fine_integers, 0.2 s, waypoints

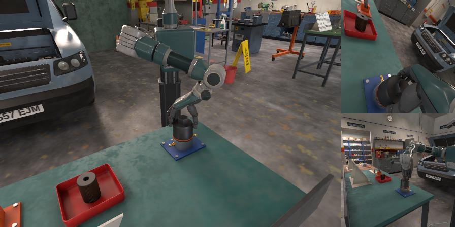R 520 -10 110, 0 0 -100, -35 -94 0, 80, tips 15 2 125, 21 98 126, 3 96 125, -13 95 122, -28 95 107. Base. Camera 1160 -119 531, -86 8 -50, 11 99 -3
51962,-1018,10956,-30875,5613,-26,8021,1518,154,12496,2087,9761,12622,308,9590,12517,-1272,9460,12156,-2764,9533,10684,0,0,0

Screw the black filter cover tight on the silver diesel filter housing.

51889,-1100,10984,-31363,-2452,-2,9600,1471,-1178,12297,2086,10421,12469,358,10558,12518,-1272,10426,12157,-2762,10531,10132,2,4,0
